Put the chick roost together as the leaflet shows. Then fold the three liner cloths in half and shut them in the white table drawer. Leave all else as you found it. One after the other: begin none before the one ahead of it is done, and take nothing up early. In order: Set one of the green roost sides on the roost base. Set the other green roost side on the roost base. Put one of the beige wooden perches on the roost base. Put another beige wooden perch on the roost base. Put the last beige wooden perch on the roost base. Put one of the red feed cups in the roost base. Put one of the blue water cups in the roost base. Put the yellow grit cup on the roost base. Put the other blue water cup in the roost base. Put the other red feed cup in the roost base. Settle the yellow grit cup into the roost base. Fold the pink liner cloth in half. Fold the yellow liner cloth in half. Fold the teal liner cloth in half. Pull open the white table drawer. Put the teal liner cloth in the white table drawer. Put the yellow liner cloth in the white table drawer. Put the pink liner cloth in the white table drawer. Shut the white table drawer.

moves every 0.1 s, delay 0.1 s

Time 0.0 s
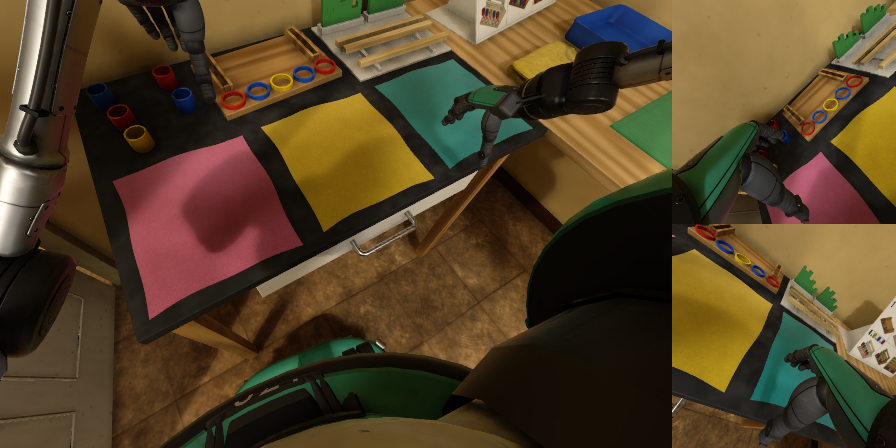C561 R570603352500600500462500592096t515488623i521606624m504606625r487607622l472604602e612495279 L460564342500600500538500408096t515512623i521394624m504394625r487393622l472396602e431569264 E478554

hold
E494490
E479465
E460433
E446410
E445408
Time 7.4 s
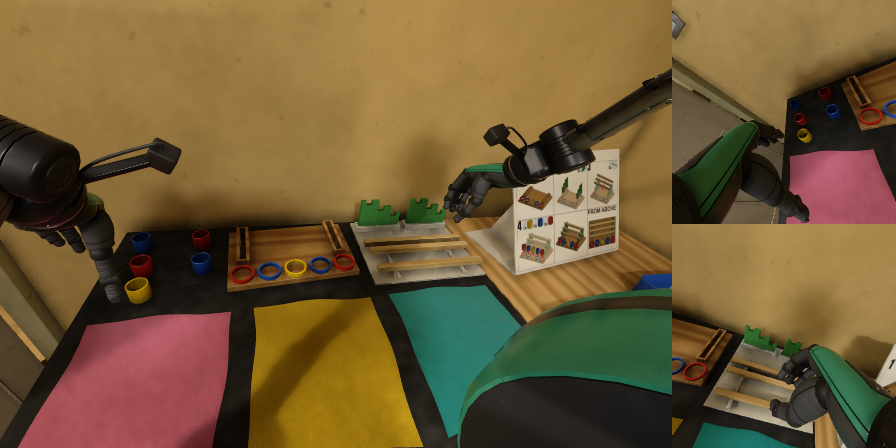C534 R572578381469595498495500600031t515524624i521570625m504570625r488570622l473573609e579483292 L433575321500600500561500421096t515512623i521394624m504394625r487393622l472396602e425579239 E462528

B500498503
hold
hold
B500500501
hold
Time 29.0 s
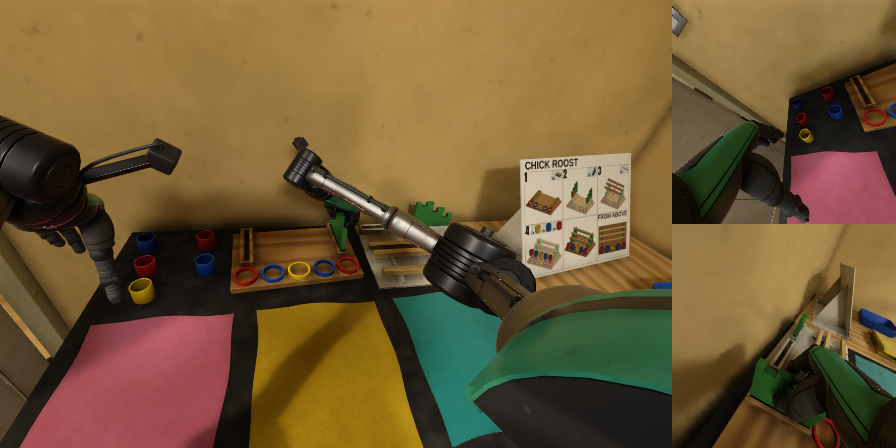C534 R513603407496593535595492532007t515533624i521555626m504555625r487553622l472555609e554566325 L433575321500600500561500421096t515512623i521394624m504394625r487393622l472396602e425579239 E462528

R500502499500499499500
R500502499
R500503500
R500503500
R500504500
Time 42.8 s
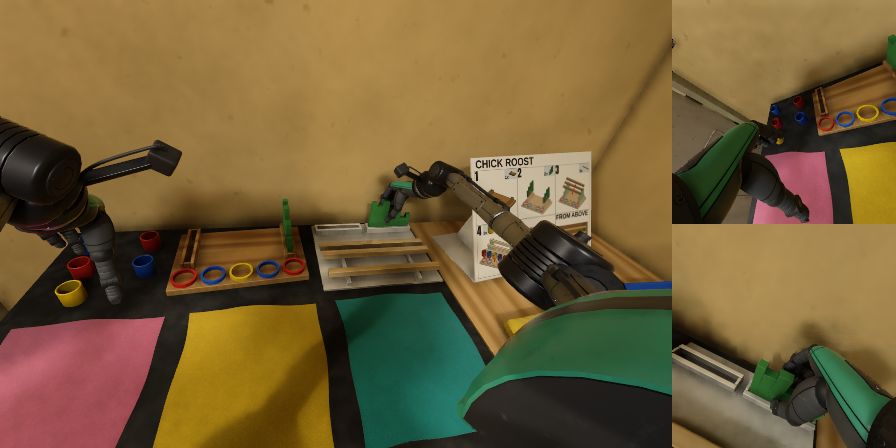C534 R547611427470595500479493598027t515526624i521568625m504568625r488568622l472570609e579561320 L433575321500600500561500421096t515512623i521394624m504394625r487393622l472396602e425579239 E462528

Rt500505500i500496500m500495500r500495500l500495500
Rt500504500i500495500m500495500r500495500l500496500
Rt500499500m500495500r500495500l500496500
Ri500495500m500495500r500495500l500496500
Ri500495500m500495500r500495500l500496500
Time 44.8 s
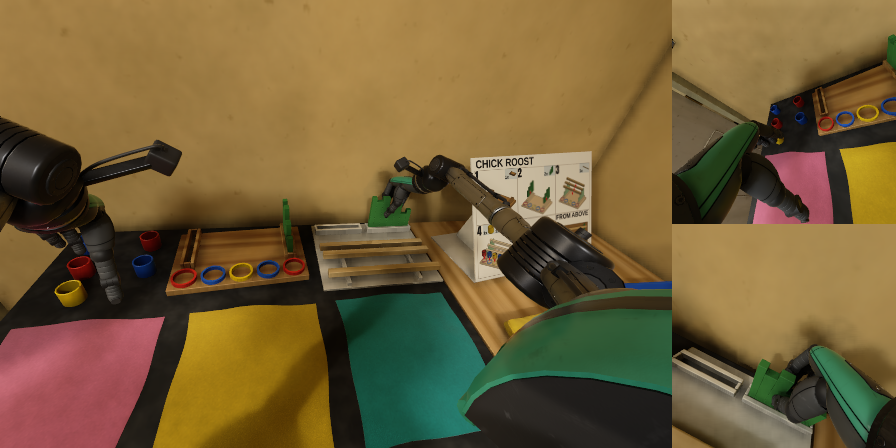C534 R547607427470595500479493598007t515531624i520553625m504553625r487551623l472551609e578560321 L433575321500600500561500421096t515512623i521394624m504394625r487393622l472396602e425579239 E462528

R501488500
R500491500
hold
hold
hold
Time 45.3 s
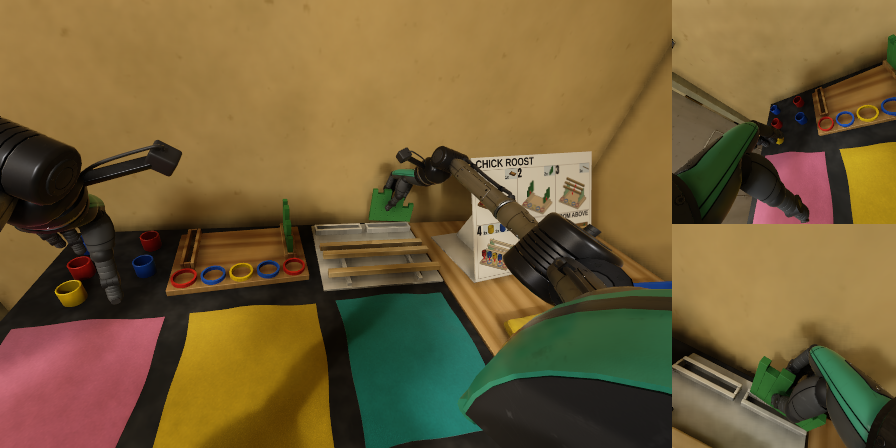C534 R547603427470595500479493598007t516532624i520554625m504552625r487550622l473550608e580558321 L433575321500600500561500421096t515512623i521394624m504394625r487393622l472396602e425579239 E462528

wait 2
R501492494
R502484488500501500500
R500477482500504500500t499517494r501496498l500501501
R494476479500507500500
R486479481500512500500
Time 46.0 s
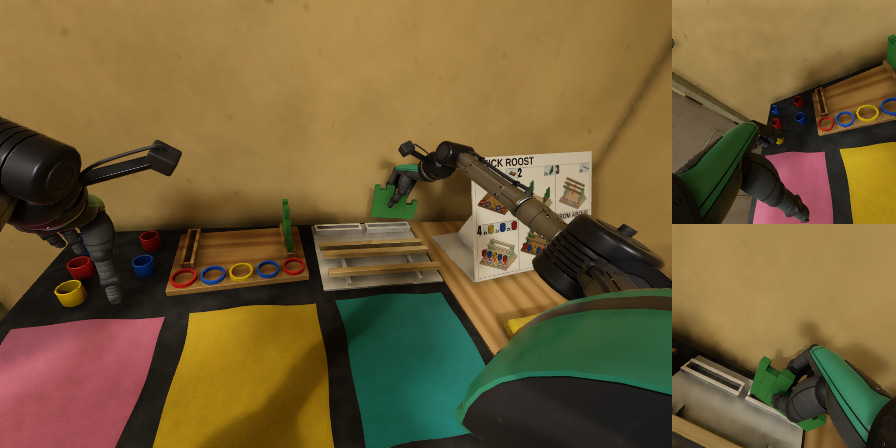C534 R547596422470595502483493598007t516532624i520554625m504552625r488549622l473550609e587556317 L433575321500600500561500421096t515512623i521394624m504394625r487393622l472396602e425579239 E462528

R481484484499515500500
R478486485499517501500
R478485485499518501500
R479485486500518500500
R479485486500518500500t498517495m500497499l500499500
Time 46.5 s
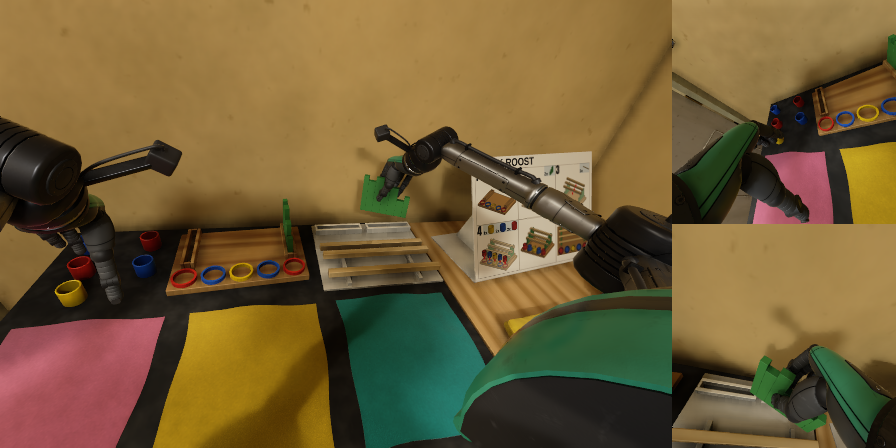C534 R538588414472595510511493599007t516532624i520554625m504552625r488549622l473551609e595549313 L433575321500600500561500421096t515512623i521394624m504394625r487393622l472396602e425579239 E462528

R478486486500518500500e491502507
R478486486500518500500e487505509
R472488486500518500500
R466492486500518500500
R460496486500518500500
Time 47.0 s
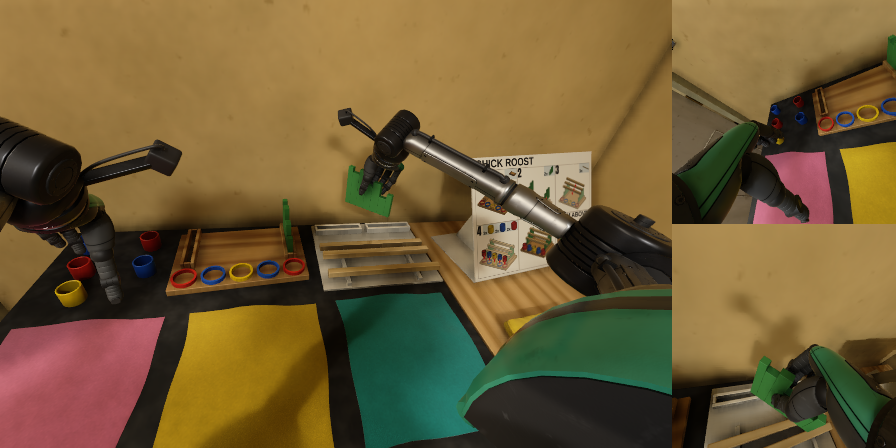C534 R525582407476595519542493590007t516532625i520554625m504552625r488549622l473550609e589552316 L433575321500600500561500421096t515512623i521394624m504394625r487393622l472396602e425579239 E462528

R458498486500518500500
R456498486500518500500
R457497486500517499500
R463497488501514499500t497517494
R474498492501510499500
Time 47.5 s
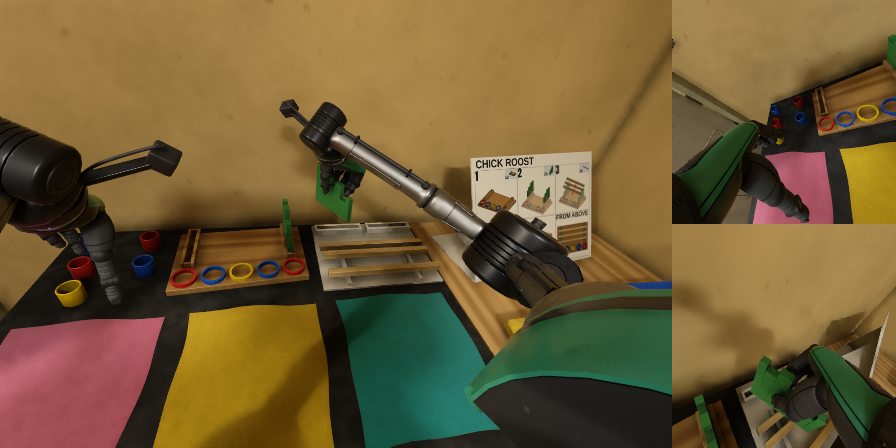C534 R505580401484595526568492573007t516532625i520555625m504552625r488549622l473550609e567560325 L433575321500600500561500421096t515512623i521394624m504394625r487393622l472396602e425579239 E462528

R487499496500506500500
R496499498
R500500499500500500500
hold
hold
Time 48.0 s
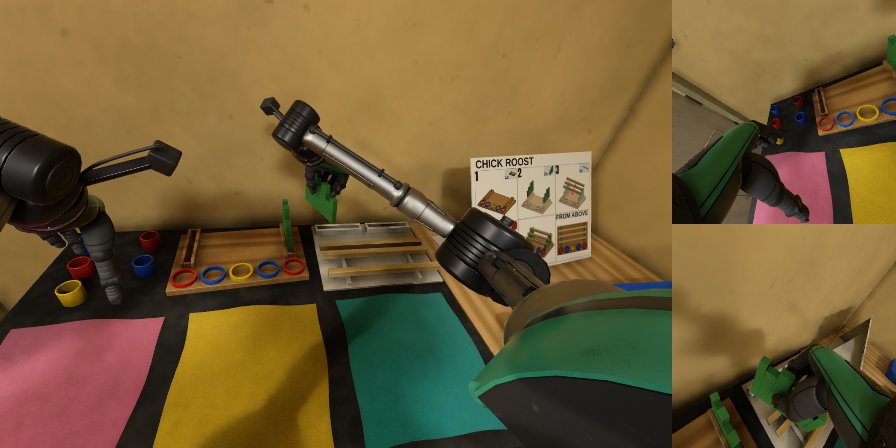C534 R500580399486595528573491568007t516532624i520555625m504552625r488549622l473550609e558561326 L433575321500600500561500421096t515512623i521394624m504394625r487393622l472396602e425579239 E462528

B503506500
R500499500 B508516500
B514528500
B519538500
B523547500
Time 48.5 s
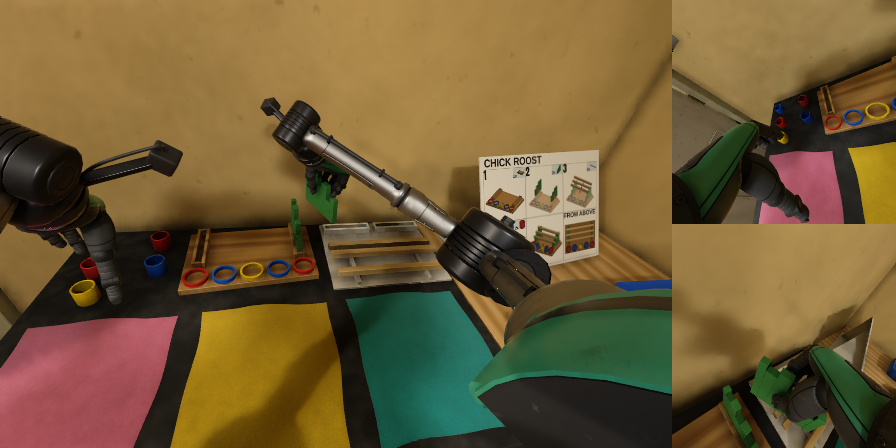C534 R499580399486595528573491568007t516532624i520555625m504552625r488549622l473550609e559562326 L432575321500600500561500421096t515512623i521394624m504394625r487393622l472396602e426579239 E462528

B526554500
B529558500
B530560500
B530560500
B529558500
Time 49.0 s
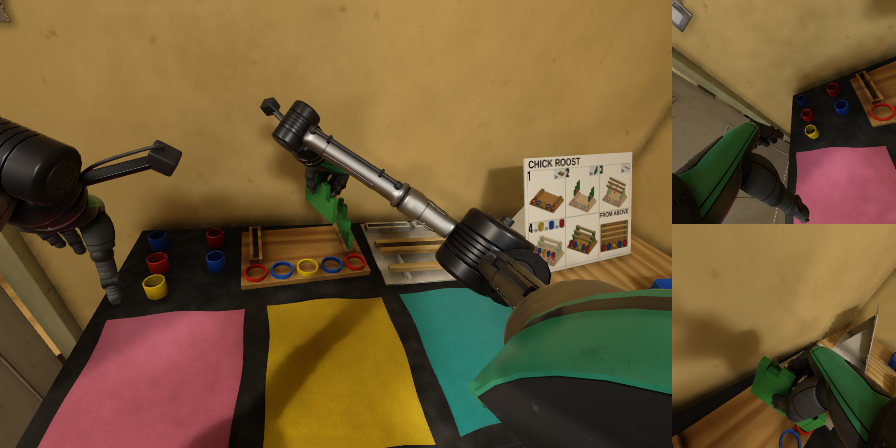C534 R500580399486595528573491568007t516532624i520555625m504552625r488549622l473550609e562561327 L433575321500600500561500421096t515512623i521394624m504394625r487393622l472396602e428579240 E462528

B526552500
B522545500
B517535500
B512525500
B506513500
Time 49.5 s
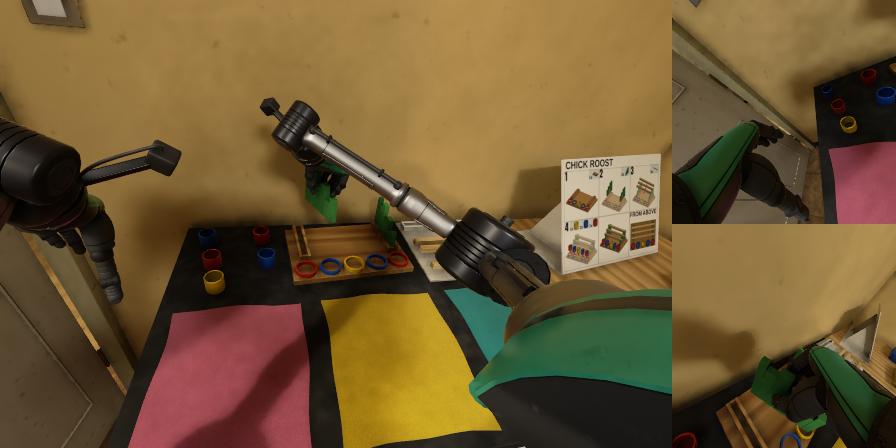C534 R500579399486595528573490568007t516532624i520554625m504552625r488549622l473550609e560561327 L433575321501600500561500421096t515512623i521394624m504394625r487393622l472396602e427579239 E462528

hold
Rt496517494
hold
hold
hold
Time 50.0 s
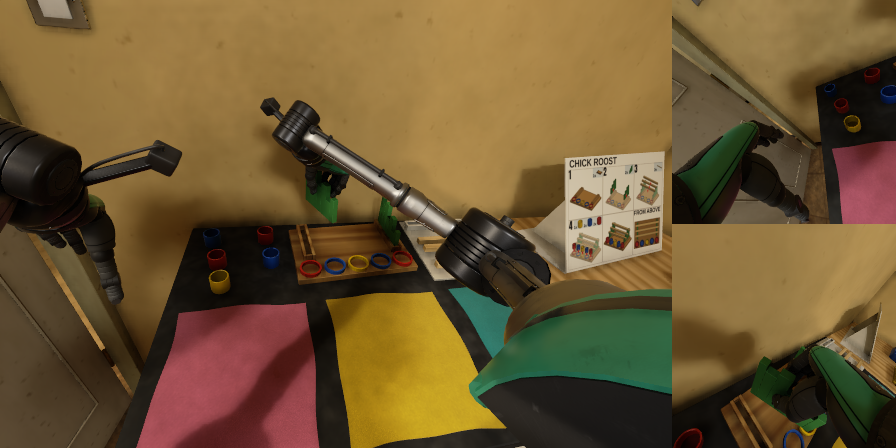C534 R500580399486595528573491568007t515532624i520554625m504553625r488549622l473550609e558561326 L433575321500600500561500421096t515512623i521394624m504394625r487393622l472396602e424579239 E462528

hold
hold
R499503501500502500500
R497508502500505500500
R494514503500509500500
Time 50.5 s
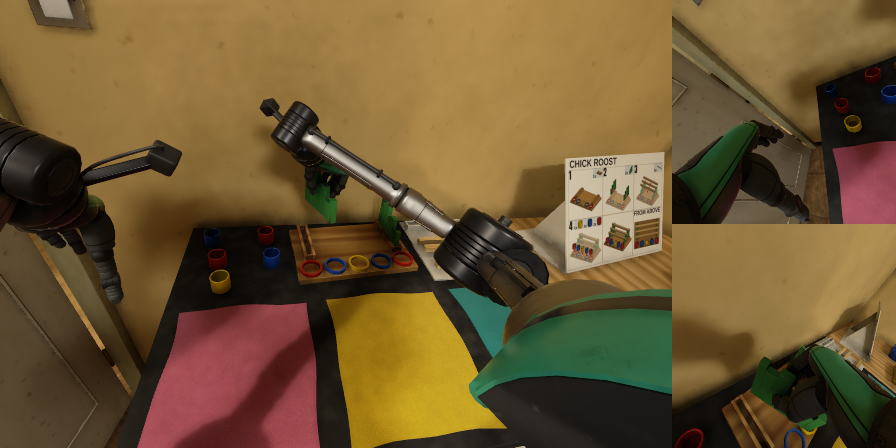C534 R499581400486595528574491566007t515532624i520554625m504553625r488549622l473550609e557562326 L433575321500600500561500421096t515512623i521394624m504394625r487393622l472396602e424579239 E462528

R493518504500511500500
R492520505500512500500
R492520505500512500500
R492520505500512500500
R493520505500512500500
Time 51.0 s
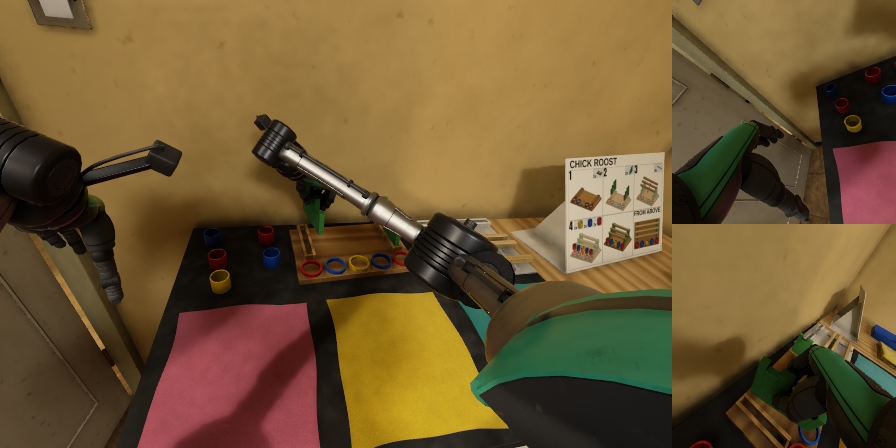C534 R496590402492595530586491551007t515532624i520554625m504553625r488549622l473550609e547564326 L433575321500600500561500421096t515512623i521394624m504394625r487393622l472396602e425579239 E462528

R494519504500510500500
R496518502500507500500
R498516501
R500515500501501500500
R501512500
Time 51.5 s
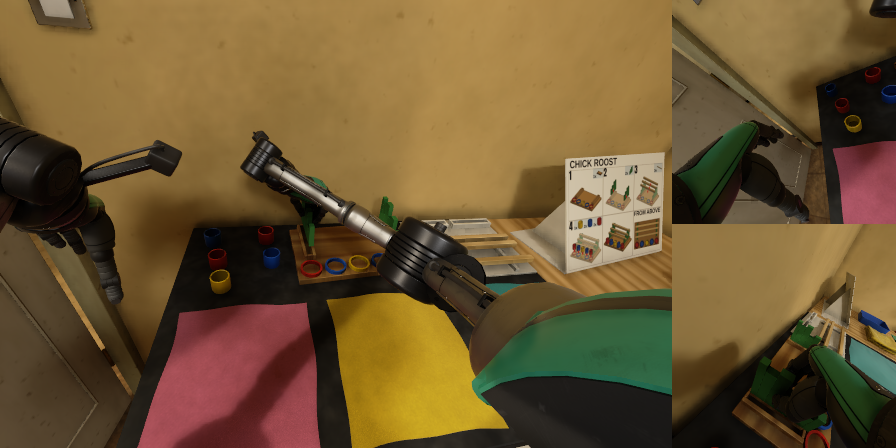C534 R494600404496595531592491539007t515532624i520554625m504553625r488549622l473550609e537565324 L433575321500600500561500421096t515512623i521394624m504394625r487393622l472396602e425579239 E462528

R500508500
R500503500500500500500
hold
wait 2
R499500499
R498501499
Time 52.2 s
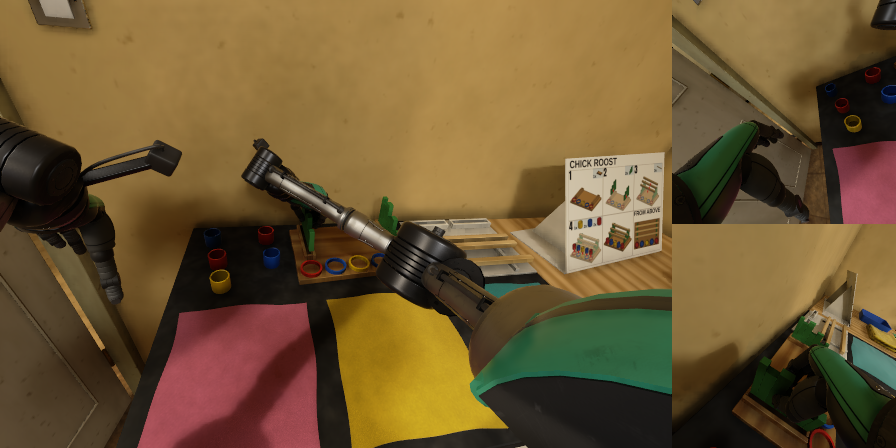C534 R494603404496595531592491539007t515532624i520554625m504553625r488549622l473550609e537567324 L433575321500600500561500421096t515512623i521394624m504394625r487393622l472396602e425579239 E462528

R497502499500500501500
R498502499
hold
hold
hold
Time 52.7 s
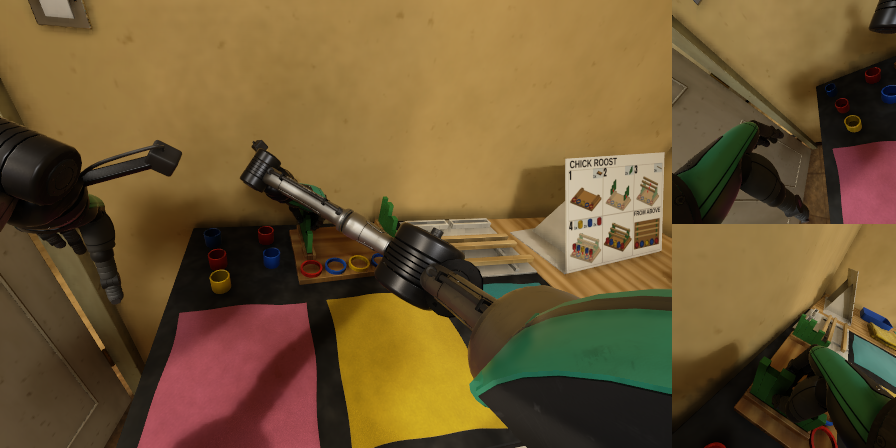C534 R493604404495595531592492539007t515532624i520554625m504553625r488549622l473550609e537567324 L433575321500600500561500421096t515512623i521394624m504394625r487393622l472396602e425579239 E462528

R500500500
R500501500
R500502499
R501503499
R501503500
R501505500500499500500
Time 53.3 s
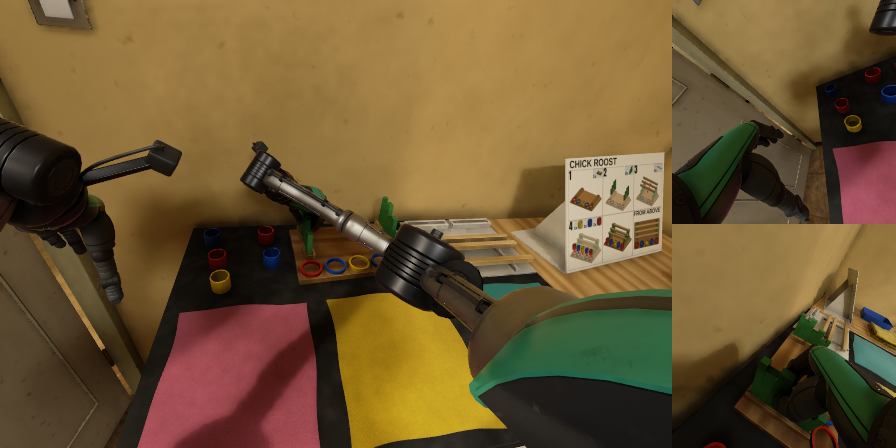C534 R493605404495595531592492539007t515532624i520555625m504553625r488549622l473550609e537568324 L433575321500600500561500421096t515512623i521394624m504394625r487393622l472396602e425579239 E462528

R500507500
R500500500500500500500
hold
hold
hold
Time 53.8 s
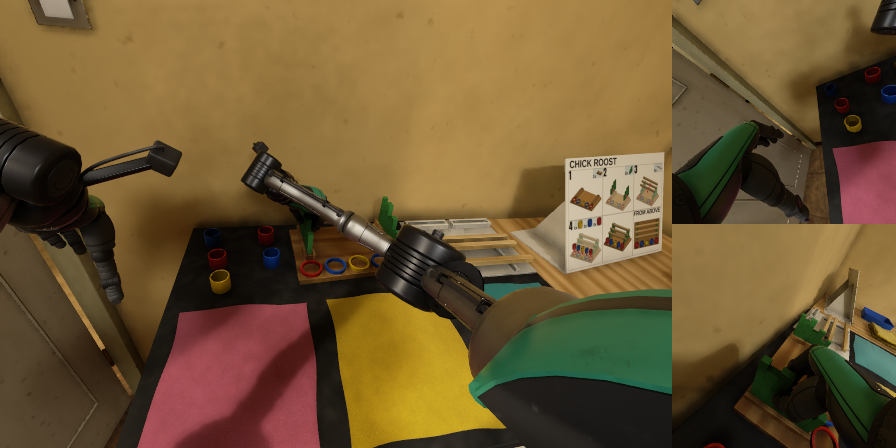C534 R493605404495595531592492539007t515532624i520555625m504553625r488550622l473550609e537568323 L433575321500600500561500421096t515512623i521394624m504394625r487393622l472396602e425579239 E462528

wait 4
R500500499
Ri500491497r501495497
R501500500
R501501500
R501502500
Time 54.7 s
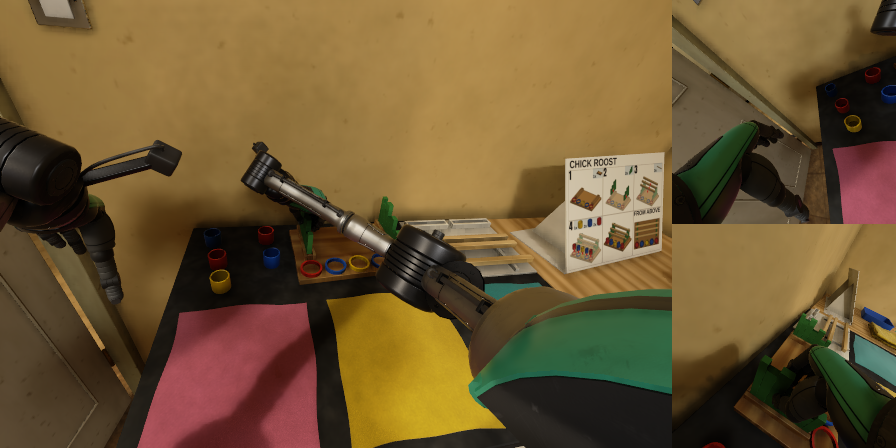C534 R493605404495595531592492539007t515532624i521555626m504553625r488550622l473550609e537568324 L433575321500600500561500421096t515512623i521394624m504394625r487393622l472396602e425579239 E462528

R501504500
R501505500
R500507499t496516495r500496498
R499508499
R500500500
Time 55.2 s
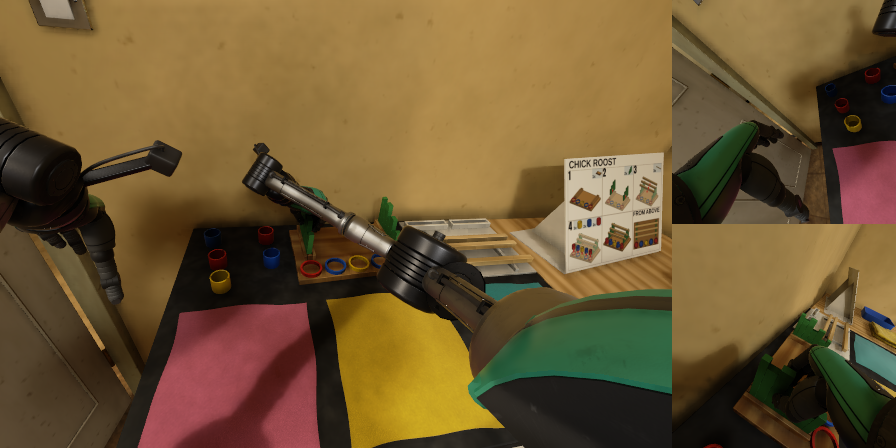C534 R493605404495595532592492539007t515533624i521556626m504553626r487550621l473550609e538569324 L433575322500600500561500421096t515512623i521394624m504394625r487393622l472396602e425579239 E462528

hold
hold
hold
hold
hold
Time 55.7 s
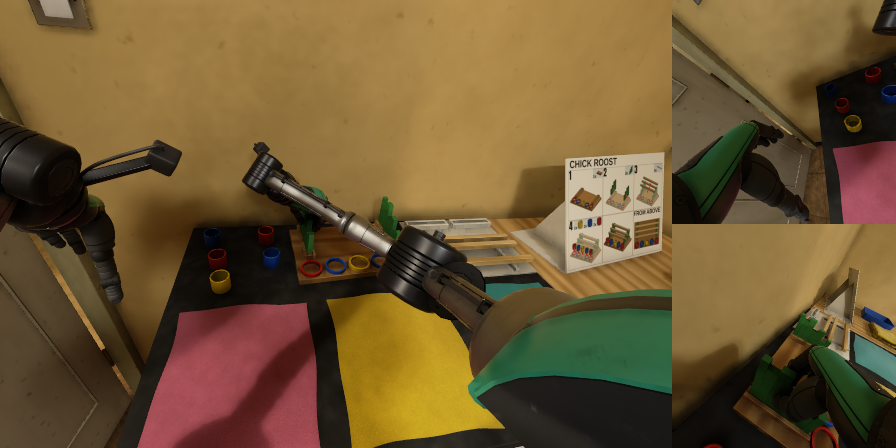C534 R494605404495595532592492539007t515532624i521555626m504553626r487550621l473550609e538568324 L433575321500600500561500421096t515512623i521394624m504394625r487393622l472396602e425579239 E462528

R499499499
hold
hold
hold
R500498500
R500497500
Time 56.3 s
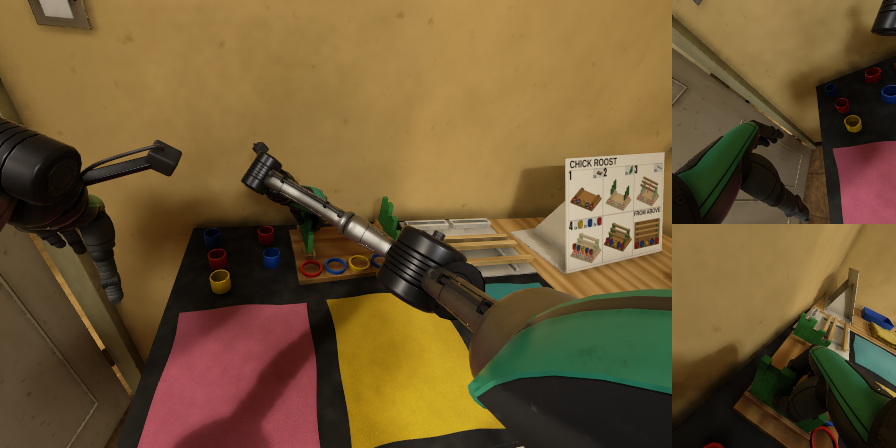C534 R493605403495595531592492539007t515532624i521555626m504553626r487550621l473550609e538568323 L433575321500600500561500421096t515512623i521394624m504394625r487393622l472396602e425579239 E462528

hold
R501497499
R501497500
hold
hold
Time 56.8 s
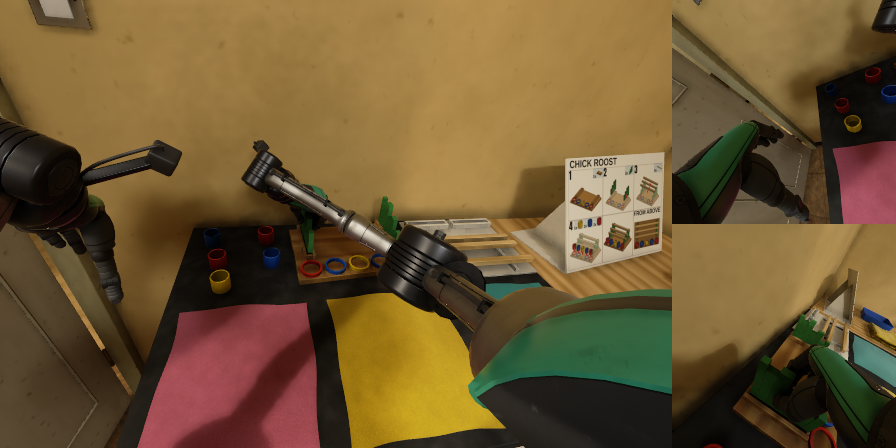C534 R494604403495595531592492539007t515532624i521555626m504553626r487550621l473550609e538568324 L433575321500600500561500421096t515512623i521394624m504394625r487393622l472396602e425579239 E462528

hold
hold
R499500499
R499501499
R499502499
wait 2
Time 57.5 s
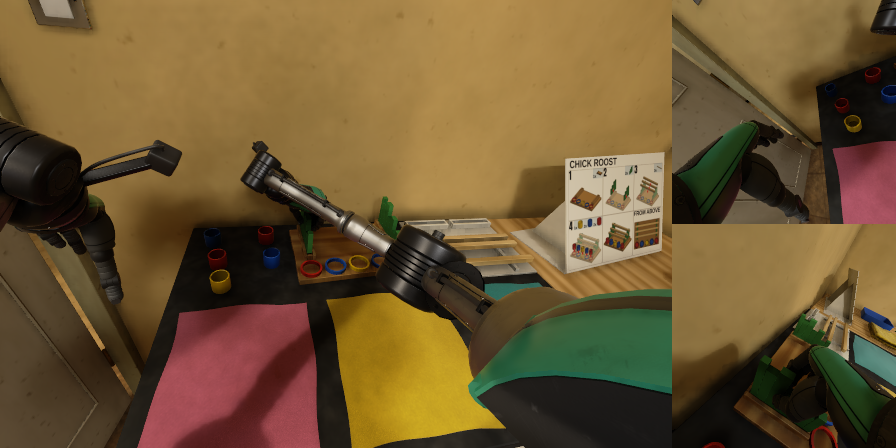C534 R493605403495595531592492539007t515532624i521555626m504553626r487550621l473550609e537568323 L433575321500600500561500421096t515512623i521394624m504394625r487393622l472396602e425579239 E462528

Rt498516494i500490496
hold
hold
hold
R501500500i499492497
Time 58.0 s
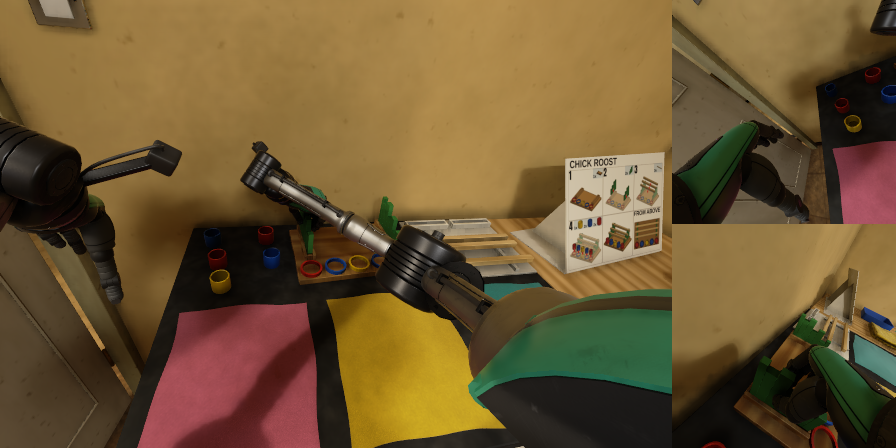C534 R493605403495595531592492539007t515531624i522554625m504553625r487550621l473550609e537568323 L433575321500600500561500421096t515512623i521394624m504394625r487393622l472396602e425579239 E462528

R501501500
hold
hold
R501500500
hold
Rt499517495
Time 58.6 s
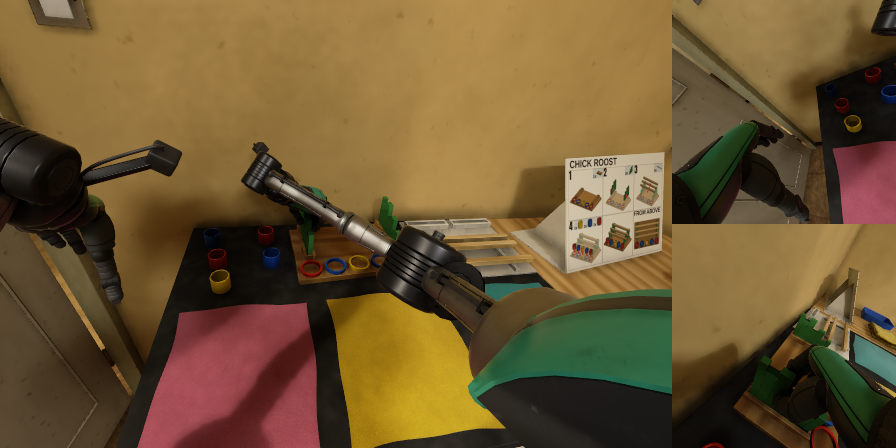C534 R493605403495595531592492539007t515531624i521555625m504553625r487550621l473550609e538568323 L433575321500600500561500421096t515512623i521394624m504394625r487393622l472396602e425579239 E462528

R501500500
hold
R501500500
R501501500
hold
hold
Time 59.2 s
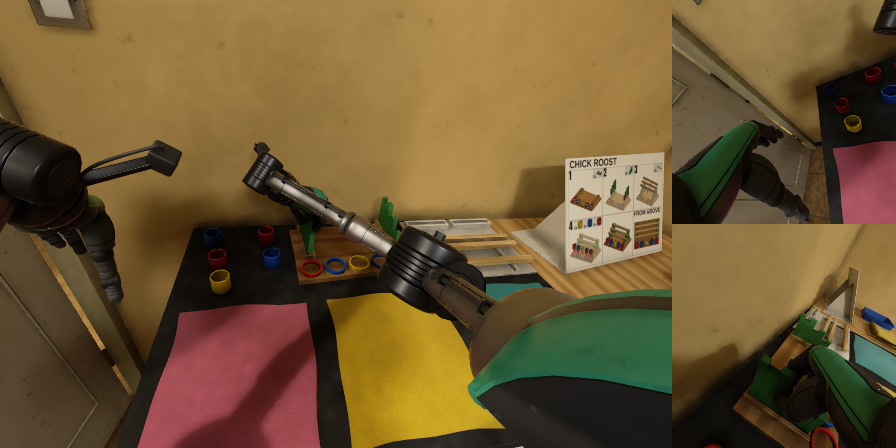C534 R494605404495595531592492539007t515532624i521555626m504553625r487550621l473550609e538569323 L433575321500600500561500421096t515512623i521394624m504394625r487393622l472396602e425579239 E462528

hold
R501500500
R501499499501500500500
R501499498503500501500
R500498498503500501500
R500498498503500501500i499490496
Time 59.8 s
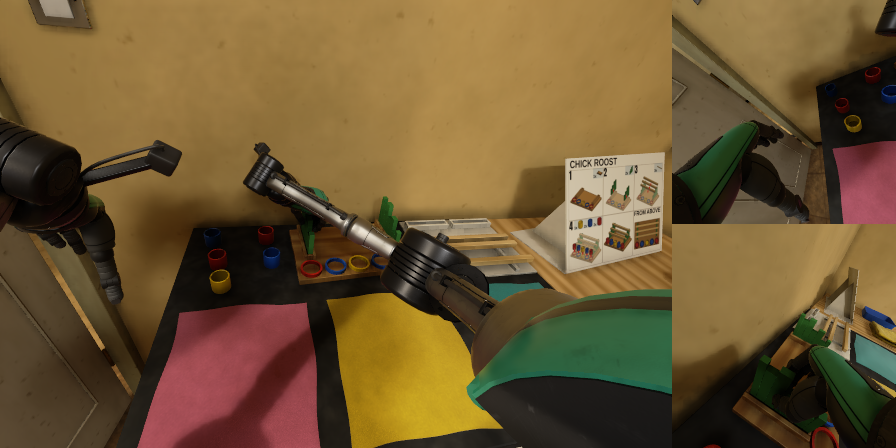C534 R494605403494594534592492539007t515532624i521555626m504553625r487549621l473550609e539569323 L433575321500600500561500421096t515512623i521394624m504394625r487393622l472396602e425579239 E462528

R500497498503500500500
R500498498503500500500
hold
hold
R499500500
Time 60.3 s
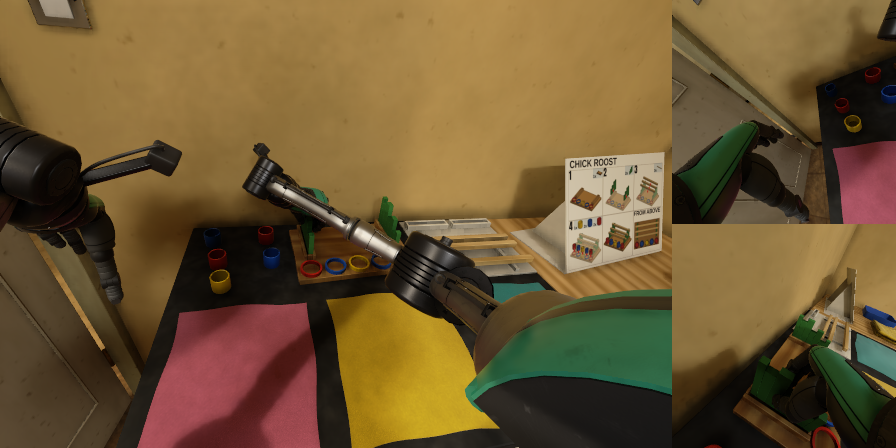C534 R494604403494593537592490539007t515531624i521555625m504553625r487549621l473550609e541570323 L433575321500600500561500421096t515512623i521394624m504394625r487393622l472396602e425579239 E462528

hold
R499500499
R499500499
hold
hold
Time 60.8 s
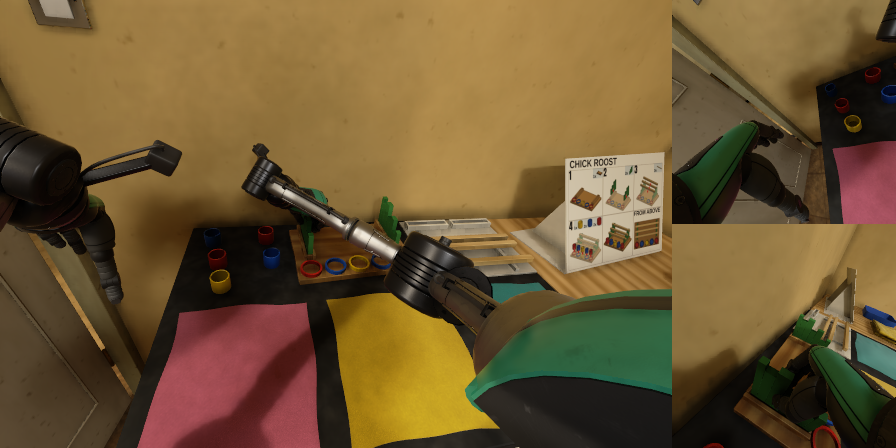C534 R493605402494593537592490539007t515531624i521555625m504553625r487549621l473550609e540570323 L433575321500600500561500421096t515512623i521394624m504394625r487393622l472396602e425579239 E462528

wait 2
R499500500
R499500501
hold
R500500501
Rt500517494r501497499
R501501500
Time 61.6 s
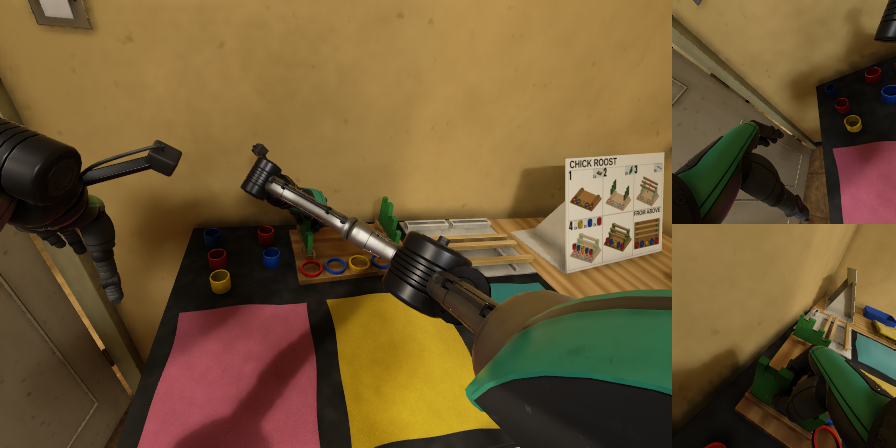C534 R493605403494593537592491539007t515531624i521555625m504553625r487549621l473550609e540570323 L433575321500600500561500421096t515512623i521394624m504394625r487393622l472396602e425579239 E462528

hold
R500501500
R500501500
hold
hold
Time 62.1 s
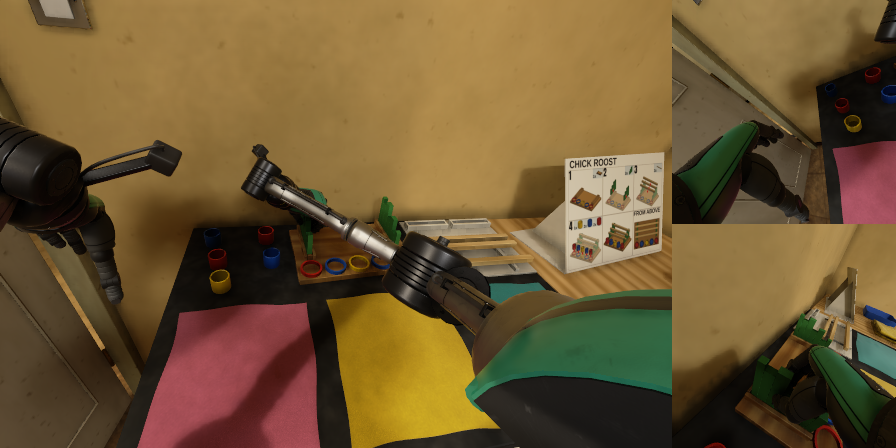C534 R493605403494593537592491539007t515532624i521555625m504552625r488549621l473550609e540570323 L433575321500600500561500421096t515512623i521394624m504394625r487393622l472396602e425579239 E462528

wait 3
R501500500501499500500
hold
R501501500500499500500
hold
hold
